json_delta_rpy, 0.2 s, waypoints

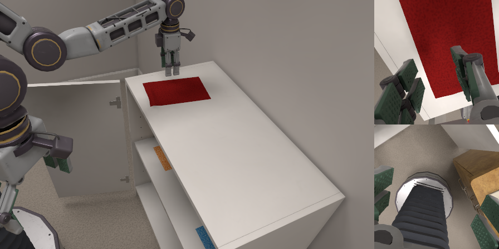R 507 23 1040, 0 0 -100, 0 -100 0, 112. L 472 718 885, 2 3 -100, 60 -80 -1, 50. Camera 813 -171 1480, -20 71 -68, 94 34 7

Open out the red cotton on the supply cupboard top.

{"right": {"position": {"x": 0.3, "y": 0.4, "z": -0.1}}, "left": {"position": {"x": 10.2, "y": 6.6, "z": -30.6}, "rotation": {"roll": -1.1, "pitch": 1.1, "yaw": -0.5}, "grip": 0.34}}
